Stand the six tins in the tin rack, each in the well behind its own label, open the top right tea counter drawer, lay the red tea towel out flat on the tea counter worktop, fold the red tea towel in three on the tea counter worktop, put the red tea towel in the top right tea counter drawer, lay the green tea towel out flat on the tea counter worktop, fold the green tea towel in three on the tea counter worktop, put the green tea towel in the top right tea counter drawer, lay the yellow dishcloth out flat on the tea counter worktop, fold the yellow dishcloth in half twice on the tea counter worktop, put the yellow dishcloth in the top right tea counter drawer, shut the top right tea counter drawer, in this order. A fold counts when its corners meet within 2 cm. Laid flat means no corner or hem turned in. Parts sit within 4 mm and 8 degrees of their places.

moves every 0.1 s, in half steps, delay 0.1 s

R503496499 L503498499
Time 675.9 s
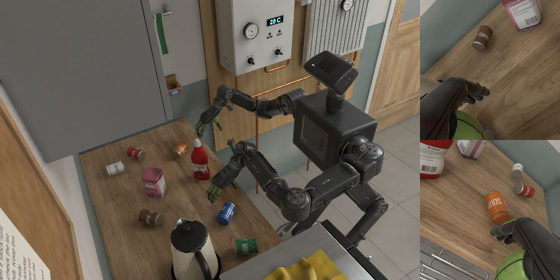C539 R475757583501600501408501461096t515488623i521606624m504606625r487607622l472604602e550753619 L488755480500600500592500539096t515512623i521394624m504394625r487393622l472396602e549713422

R499482497495506504500 L507488493500502500500
R493460493486516510500 L512472481499506502500
R490444489480522513500 L516460475501510503500
R489440488480522513500 L516456475501512503500
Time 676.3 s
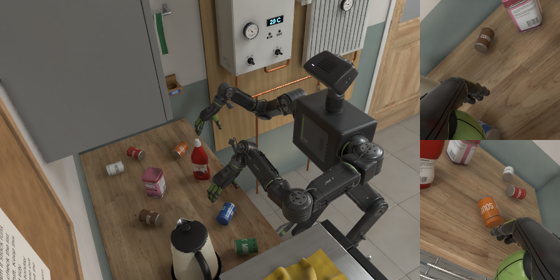C539 R473750582494600492405492470096t515488623i521606624m504606625r487607622l472604602e549754618 L490751477499600500594501535096t515512623i521394624m504394625r487393622l472396602e551711418

R487446490480522513500 L516458475501510503500
R486454492480522513500 L516458475500510500500
R487458490480524513500 L516458475500510500500
R487460487480524513500 L516458475501510503500
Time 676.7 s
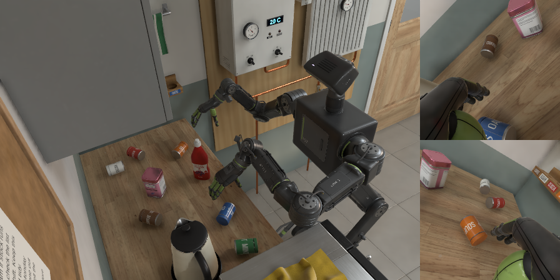C539 R469740580482596479403480489096t515488623i521606624m504606625r487607622l472604602e546755615 L492742474498600500596502527096t515512623i521394624m504394625r487393622l472396602e555708412

R490460482480522513500 L516458463501508503500
R510490487502500501500 L510496487502500501500 B500500500
B500501500
L509502489
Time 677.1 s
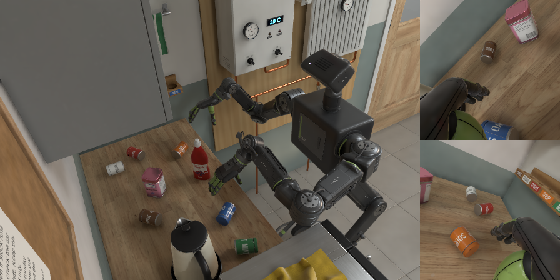C539 R468738580479595476403477495096t515488623i521606624m504606625r487607622l472604602e545755615 L492740474497600500597503524096t515512623i521394624m504394625r487393622l472396602e556707410

hold
hold
L506498494502500501500 B500500500
L503496499
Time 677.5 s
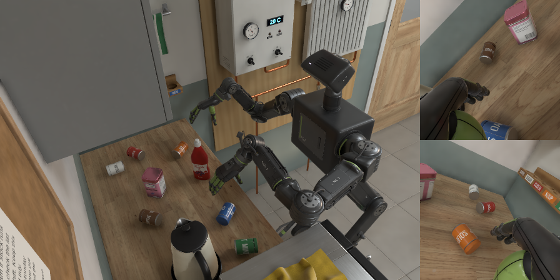C539 R468738580479595477403477494096t515488623i521606624m504606625r487607622l472604602e545755615 L493739475497600501597503524096t515512623i521394624m504394625r487393622l472396602e556707410

L501496503
L496498507
L495500508
hold
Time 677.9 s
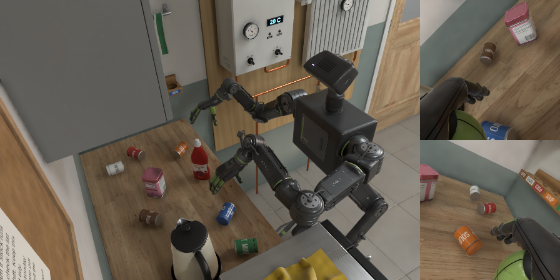C539 R469737577479595477403477494096t515488623i521606624m504606625r487607622l472604602e545755614 L493739475497600502597503524096t515512623i521394624m504394625r487393622l472396602e554707413

hold
R501500506
B500500500
Le501482498
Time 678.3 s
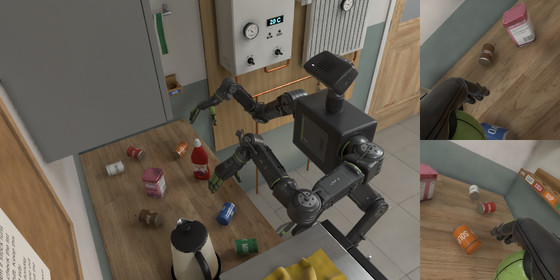C539 R468738579479595477403477494096t515488623i521606624m504606625r487607622l472604602e545755614 L492739477497600501597503524096t515512623i521394624m504394625r487393622l472396602e553706414

Le505450496
Le508432495
Le509428501
Le510426504
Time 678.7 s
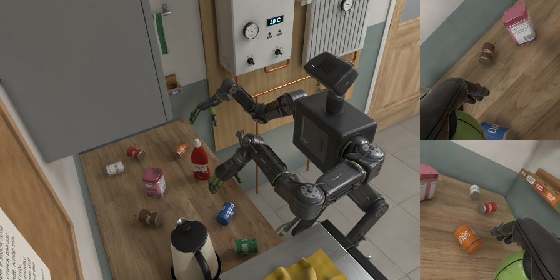C539 R468737578479595477403477494096t515488623i521606624m504606625r487607622l472604602e545755615 L492739476497600501597503524096t515512623i521394624m504394625r487393622l472396602e555694413

Le511428509
Le510432514
L502496497e511436516
Le508456514
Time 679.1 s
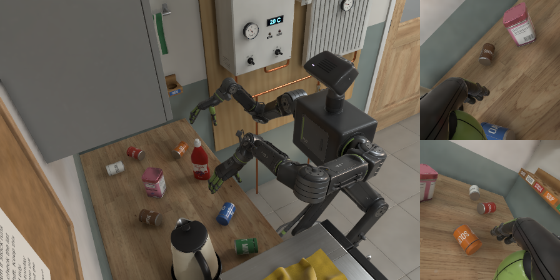C539 R468738578479595477403477494096t515488623i521606624m504606625r487607622l472604602e545755614 L492739476497600501597503524096t515512623i521394624m504394625r487393622l472396602e557679416

hold
hold
hold
R501496498499502502500 L505496496
R496486495491510506500 L510478485500504500500
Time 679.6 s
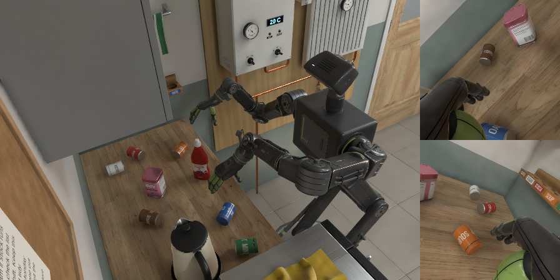C539 R468738578479595477403477494096t515488623i521606624m504606625r487607622l472604602e545755614 L492739476497600501597503524096t515512623i521394624m504394625r487393622l472396602e558677416

R492476490482518510500 L516458470499508502500
R490472486478522512500 L521446463501512503500
R488472485480524513500 L521446463502512501500
R487472487480524513500 L521448463500510500500
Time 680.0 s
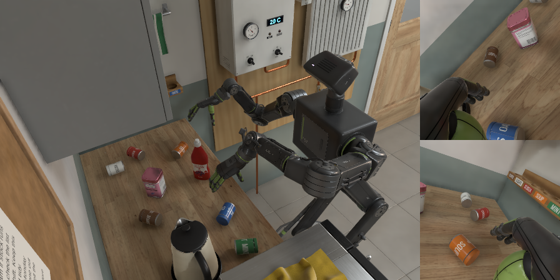C539 R465733576468590469405470511096t515488623i521606624m504606625r487607622l472604602e543759610 L495730470496600502598504517096t515512623i521394624m504394625r487393622l472396602e566674409

R486472489479522515500 L519448465500510500500
R486474489477522514500 L519450465500512500500e543484473
R488474485478524512500 L518448464499512502500
R488474485480524513500 L519448462499510502500
